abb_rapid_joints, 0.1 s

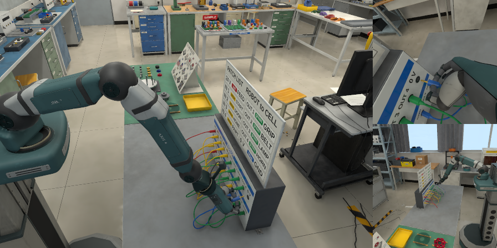R joints 25 64 90 -15 96, 690 -263 156, 78 29 -55, -4 -86 -51, 1, tips 18 35 106, 20 57 108, 7 45 62. Torso joints 822. Base. Camera 333 -722 889, 27 77 -58, 95 -32 1
MoveAbsJ [25.3,64.0,89.5,-15.0,96.4], vmax, fine, tool0;
g_MoveTo 1.1;
Set_thumb [18.4,34.8,106.2];
Set_index [20.2,56.7,107.8];
Set_middle [6.6,45.0,62.4];
Set_torso [821.9];
Set_base [0.0,0.0,0.0];

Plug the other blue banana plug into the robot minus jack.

MoveAbsJ [25.2,64.6,88.3,-14.4,96.5], vmax, fine, tool0;
g_MoveTo 0.0;
Set_thumb [19.4,41.8,103.2];
Set_index [20.2,49.8,103.8];
Set_middle [6.6,45.0,62.3];
